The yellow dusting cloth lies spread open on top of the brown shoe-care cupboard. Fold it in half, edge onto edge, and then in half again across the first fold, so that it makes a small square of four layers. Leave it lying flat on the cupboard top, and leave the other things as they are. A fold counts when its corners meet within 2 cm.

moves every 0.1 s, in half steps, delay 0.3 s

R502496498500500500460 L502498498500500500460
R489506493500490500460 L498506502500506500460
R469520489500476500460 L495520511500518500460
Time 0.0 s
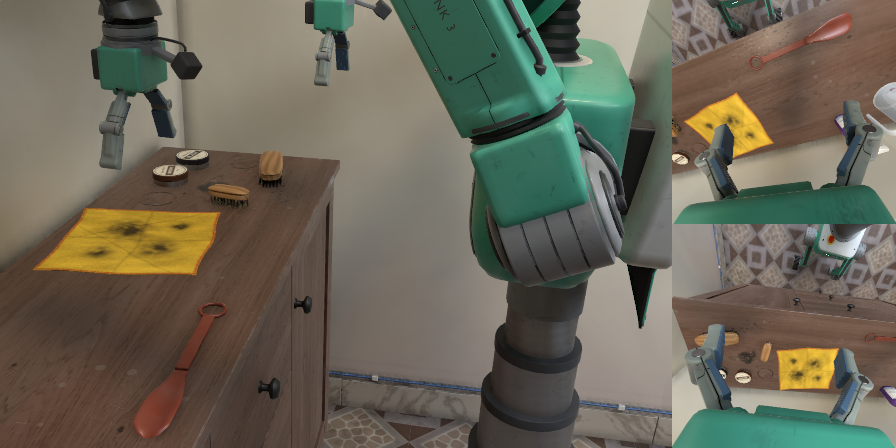C523 R497568564500600500473500404116e568506611 L438571467500600500473500404116e507488426

R442536484500460500500 L488534519500530500460
R423548480500448500500 L485546526500538500460
R417556479500440502460e409534482 L483552530502542500462
R417556477500438502460e411542482 L485552530502544500500
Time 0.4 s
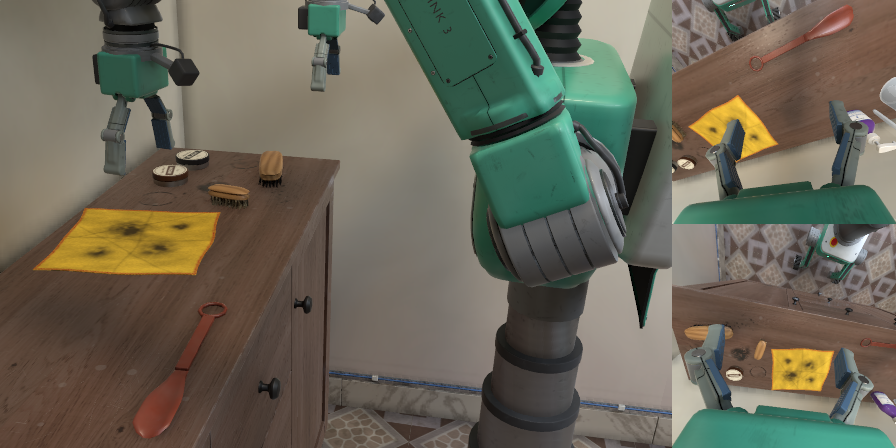C523 R493571563501600500485500401113e564506610 L437574469500600500465500406083e505489426

R417556479500438502472e415544475 L485550530500544502500
R415556477500438502500e416546471 L485550530500544502500
R415554477500438502500e418550469 L485552530500544500500
R415554477500438502500 L483552530502544500500
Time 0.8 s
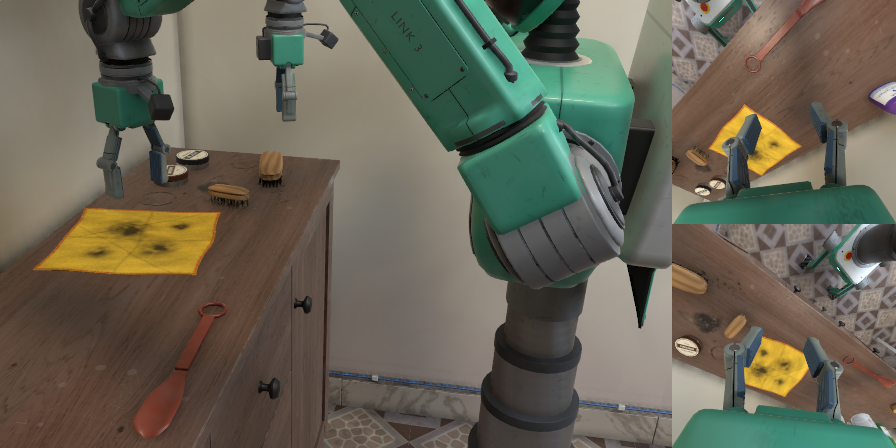C523 R475583559501600500528500404041e546512606 L433585476500600500438500422048e497495428

R415556479500438502500 L483552530502544500500
R417556479500438504500 L485550530502542502500
R417554477500438504500 L485552530500542502500
R415554477500438502500e432576447 L485552532500544502500
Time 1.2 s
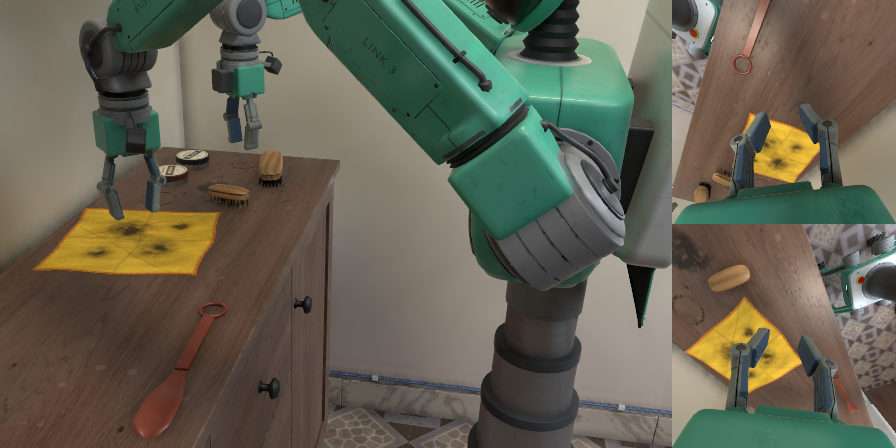C523 R456595555502600500567499426038e529522599 L429597483501600500416500446038e488504432

R413556480500438502500 L485552532500544500500
R415558479500438502500 L485550530502544500500
R427546480500446504500 L487542526502538500500
R448532484500460502500 L490532517500528502500
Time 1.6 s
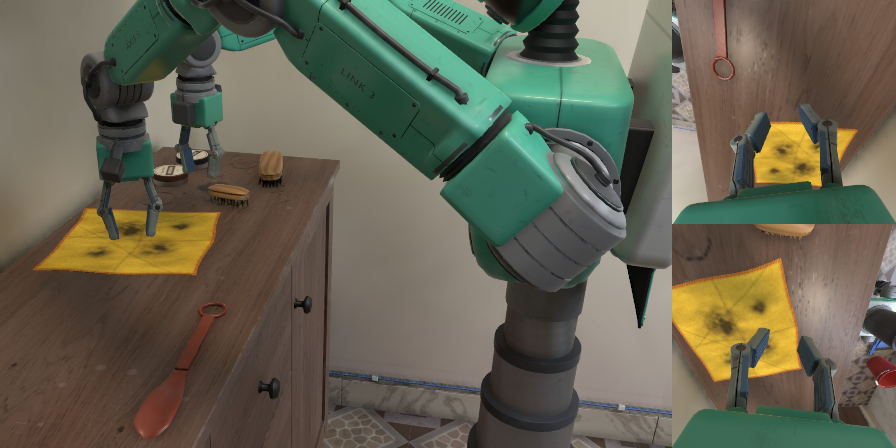C523 R438608551501600500593499463038e515535589 L426609490500600500403500475038e481514436

R471516491500476502500 L497516510500516502500
hold
hold
hold
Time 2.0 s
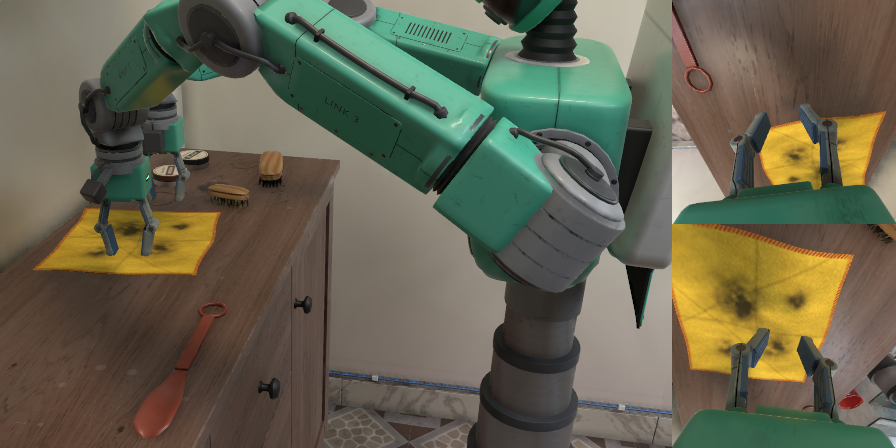C523 R424618548501600500600499497038e504548576 L423618495500600499400500500038e476524440

L502498498
hold
hold
R504494500 L504496496
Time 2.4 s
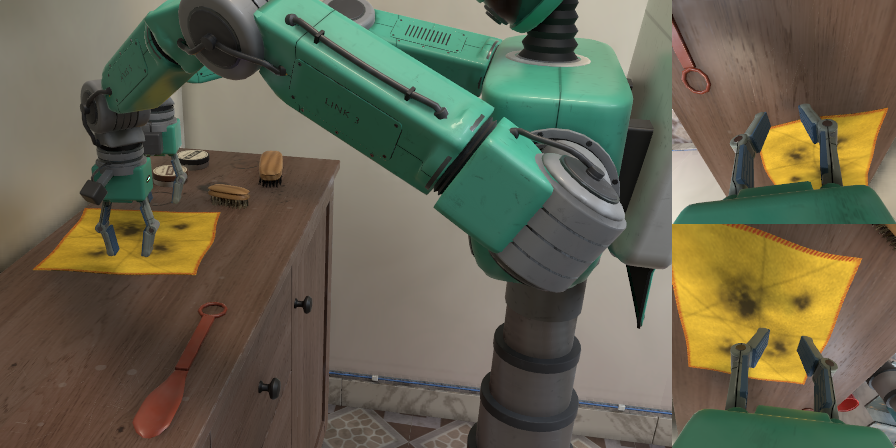C523 R423618548500600500600500499038e503549574 L423618496500600500400500501038e476525440

hold
R504494498
hold
hold
B501499500
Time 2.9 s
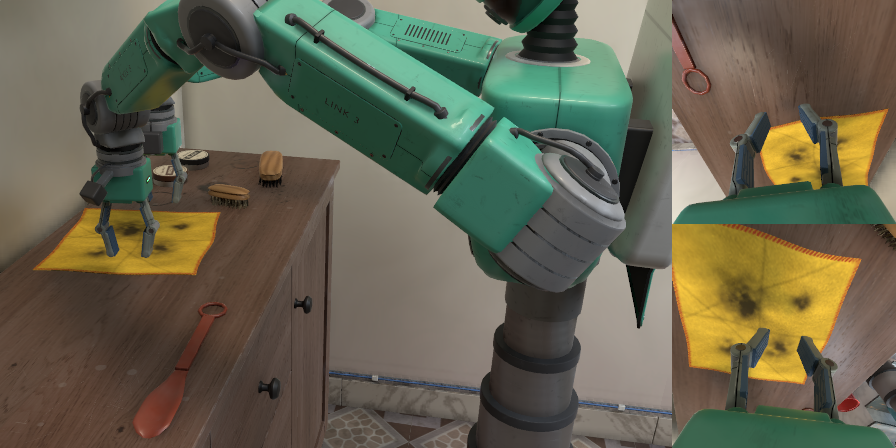C523 R423618548500600500600500499038e504549574 L423618495500600500400500501038e476525440

B507492500
B518481500
L501498506 B528470500
B533465500
B533465500
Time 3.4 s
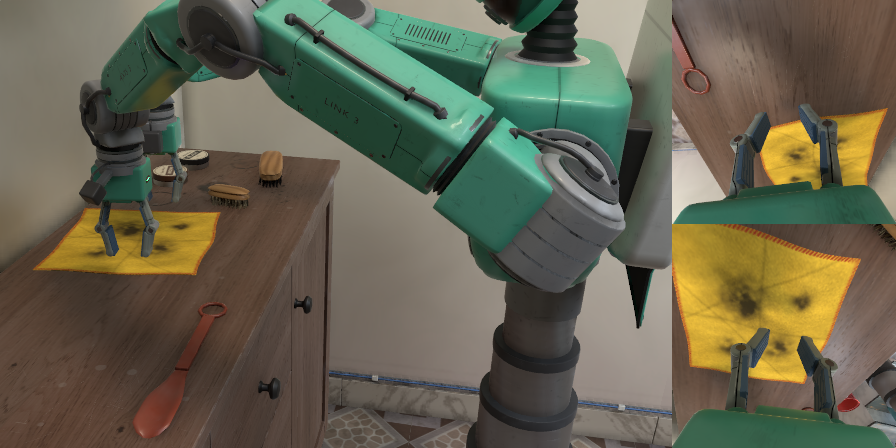C523 R422617549500600501600500499038e501549578 L422618496500600501400500501038e473525444

B527472500
B515485500
hold
hold
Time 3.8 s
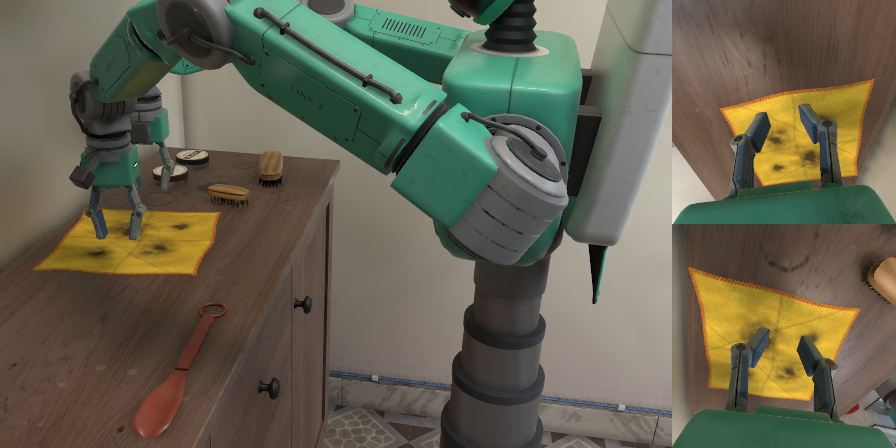C523 R414618566500600500600500499038e494549593 L413618514500600500400500501038e467525458

hold
hold
hold
hold
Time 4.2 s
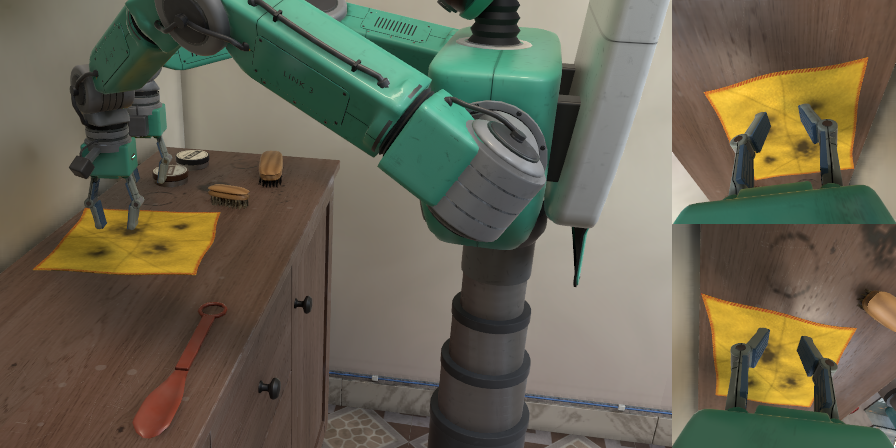C523 R412617571500600500600500499038e491549596 L411618518500600499400500501038e464524461

hold
hold
hold
hold
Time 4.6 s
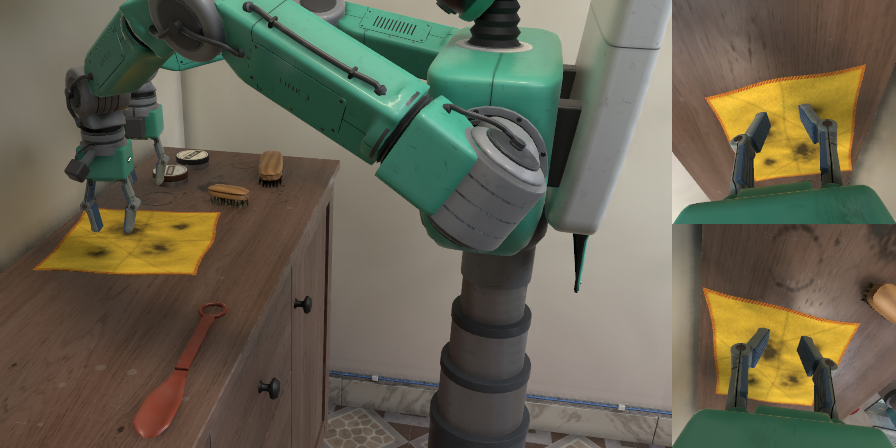C523 R411618570500600500600500499038e492549597 L411618517500600500400500501038e464525462

R505534491 L503534492 B500500500
R505570487 L502568486
R503576490 L501574490500502500500
R502552496 L500550496
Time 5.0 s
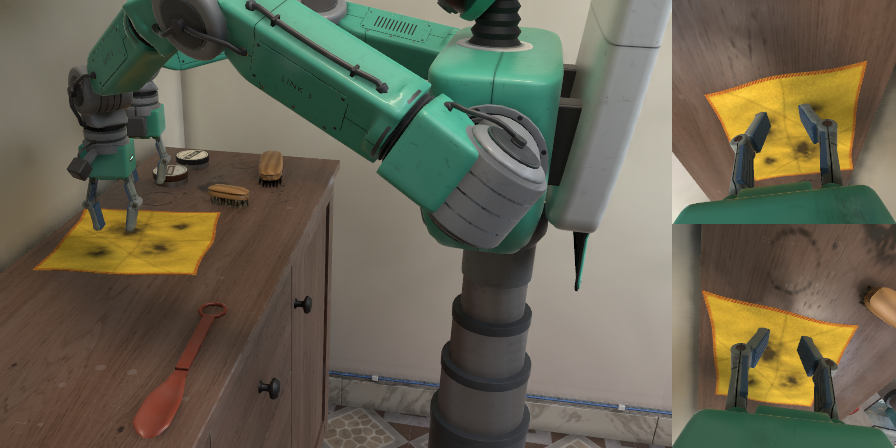C523 R411618570500600500600500499038e491550597 L411618518500600500400500501038e463526462

R504530498 L504530498
R504518498 L504518498
R504508500 L502510500
hold
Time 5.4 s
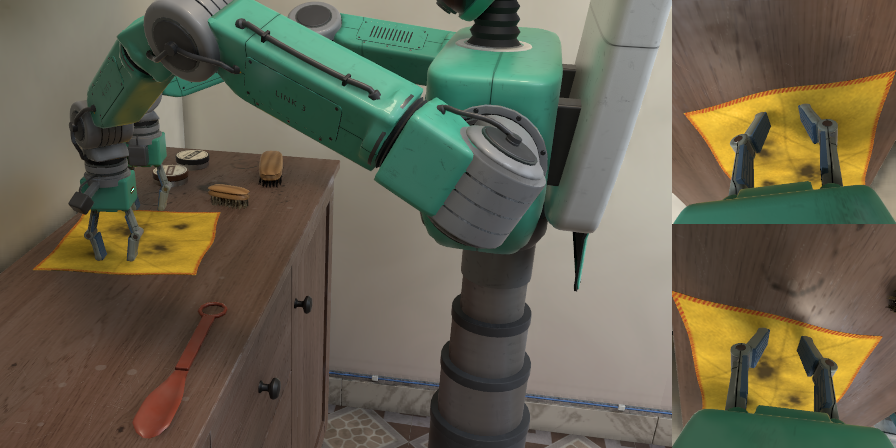C523 R412631569501600500600499499038e490556595 L411632517500600500400500502038e461532464

L502504500
hold
R502502498500500500490 L502504500500500500490
R502502498500500500490 L502504500500500500490
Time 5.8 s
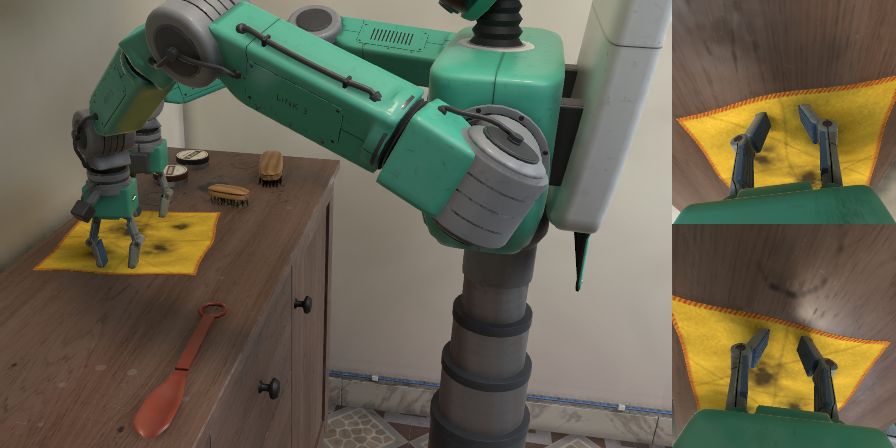C523 R412634569500600500600500499038e490557595 L411634516500600500400500501038e461533464

R502500500500500500490 L502502500502500500490
hold
L504502498500500500490
R502500498500500500490 L504502498500500500490
R504500500500500500490 L504502500500500500490
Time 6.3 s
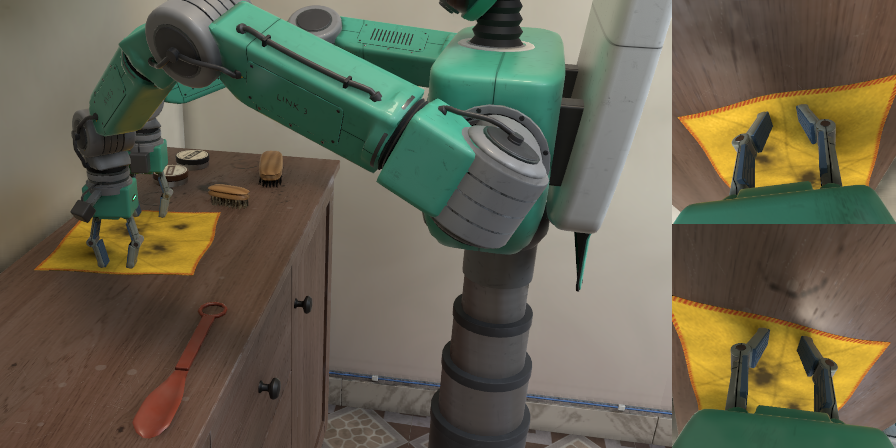C523 R412634569500600500600500499036e490557595 L411634516500600500400500501029e461533464

R504500500500500500490 L504502500500500498490
R502500500500500500491 L502502498500500498490
R502500498500500500495 L502502498500500500491
L504502498500500500493
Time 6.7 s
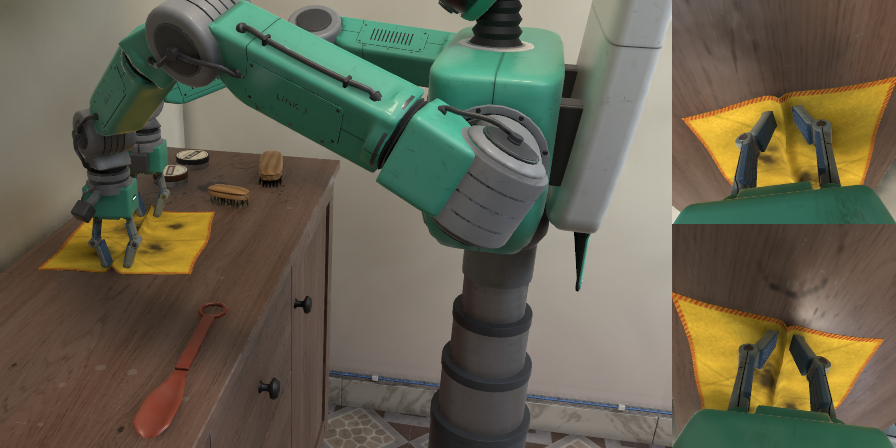C523 R412634569500600500600500499010e490557595 L411634516500600500400500501018e461533464

L504500500500500500495
L504500500
hold
R502490500500500500490 L504490498
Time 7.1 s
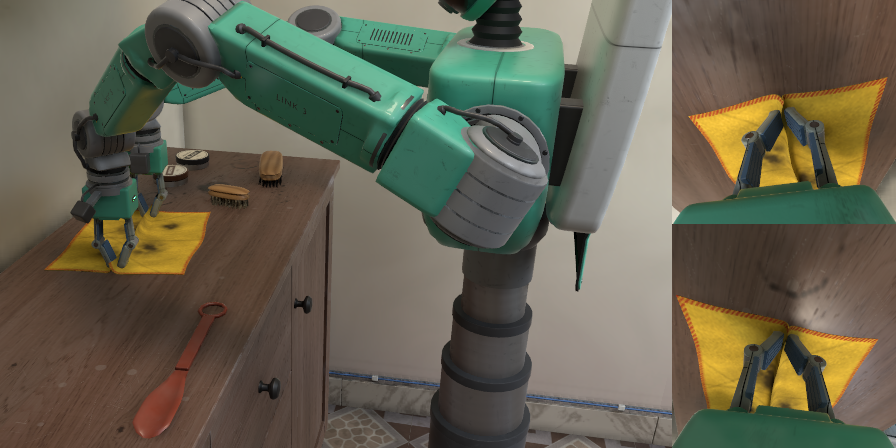C523 R412634569500600500600500499004e490557595 L411634516500600500400500501003e461533464

R502470500 L504472498502500500490
R506444497e502486504 L504446498
R511422493 L507424495500500500500
R517414490 L515414488
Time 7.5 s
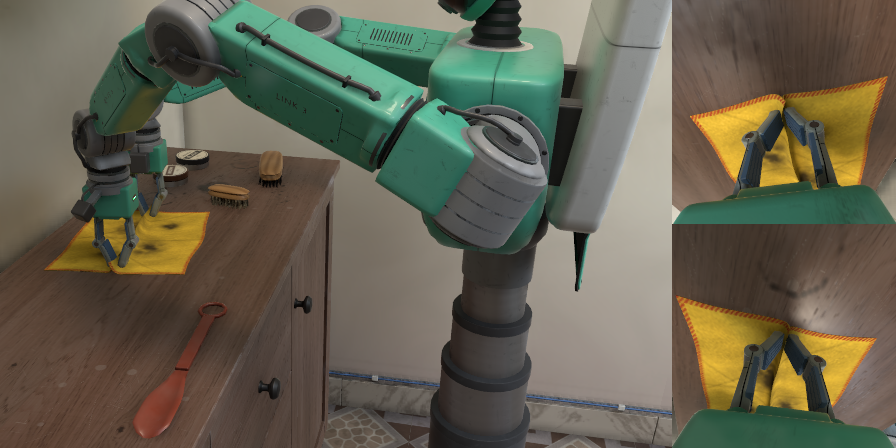C523 R412633569500600500600500499003e490557595 L411633516500600500400500501003e461533464

R522412483 L522412481
R528420477 L530420477
R531430474 L533430474
R530448477 L530450477
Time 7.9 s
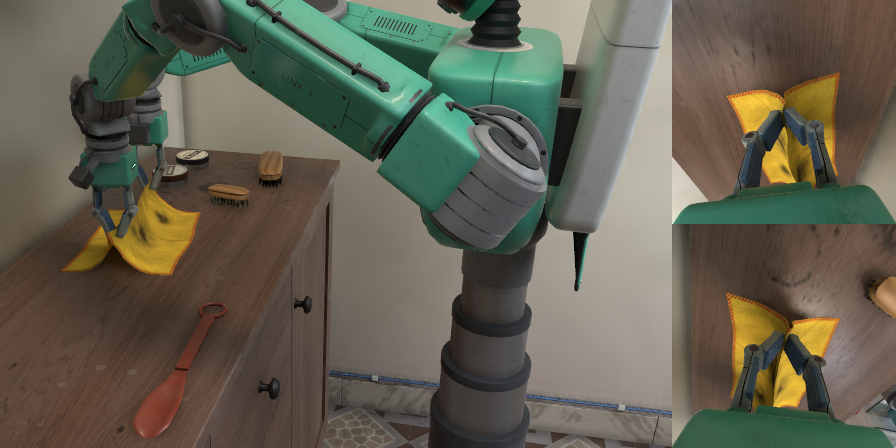C523 R414616567500600500600500499003e493546598 L413616514499600500400499501003e466520459

R524468481 L522470481
R515486488 L515486486
R507494495 L507492493
hold
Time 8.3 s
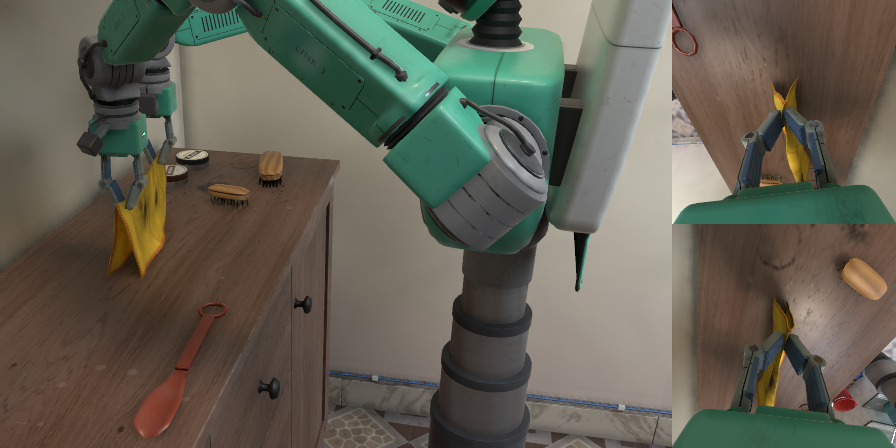C523 R419605563500600501600500499003e495538599 L419605510499600500400499501003e470511455

hold
hold
hold
hold
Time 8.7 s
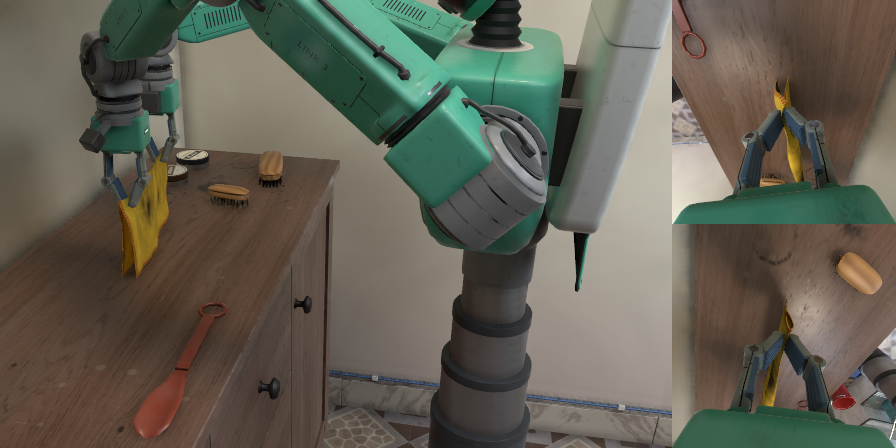C523 R421604562500600500600500499003e496537600 L420604509500600500400500501003e471509453

Le483516490
Le468526469
R502498498 L502498498e459536458
Le459542456
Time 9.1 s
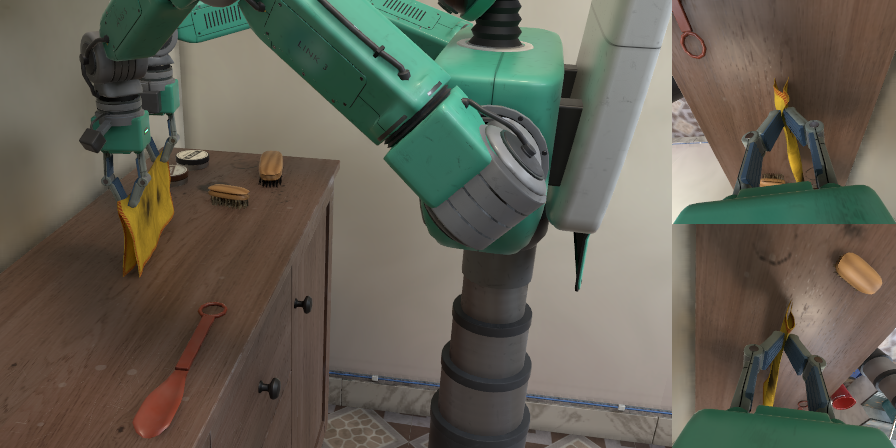C523 R421604562500600500600500499003e496537600 L420604509500600500400500501003e470509452

Le459548460
Le461550462
Le462554464
Le464558468
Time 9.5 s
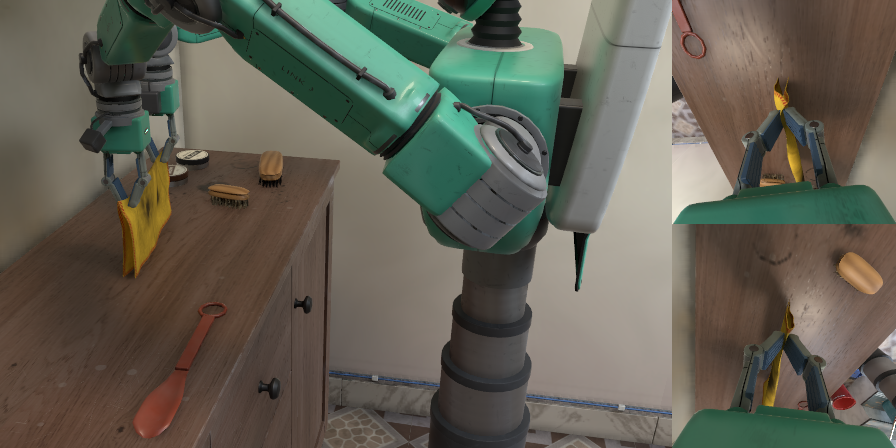C523 R421604562500600500600500499003e496537600 L420604509500600500400500501003e465514445

Le467560472
R506500499500500504500e501510508 L506500499500500504500e475550477
R516506500500500516500 L516506500500500516500e495508489
R532518500499500528500 L532518500499500528500
